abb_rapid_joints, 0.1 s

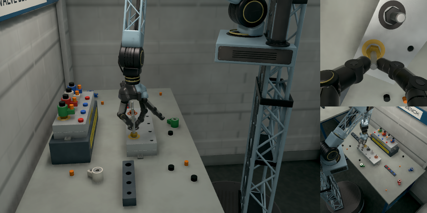R joints -21 54 24 117 -59 23 -130, 480 364 128, 0 0 -100, -73 -68 0, 7, tips 0 -16 176, 30 120 161, 0 14 178, -30 119 162. Torso joints 768. Base. Camera 123 1445 684, 20 -90 -39, -97 -23 1
MoveAbsJ [-20.5,53.6,24.1,117.0,-58.9,22.6,-130.4], vmax, fine, tool0;
g_MoveTo 6.7;
Set_thumb [0.0,-16.2,176.1];
Set_index [30.3,119.7,161.2];
Set_middle [0.0,13.8,177.8];
Set_ring [-30.3,119.4,161.7];
Set_torso [767.5];
Set_base [0.0,0.0,0.0];

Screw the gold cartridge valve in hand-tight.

MoveAbsJ [-22.7,52.8,21.4,117.3,-55.8,20.2,-120.8], vmax, fine, tool0;
g_MoveTo 0.0;
Set_thumb [0.0,6.9,165.1];
Set_index [30.3,111.7,167.2];
Set_middle [0.0,-18.2,160.8];
Set_ring [-30.3,110.4,167.7];
Set_base [0.1,0.0,0.0];
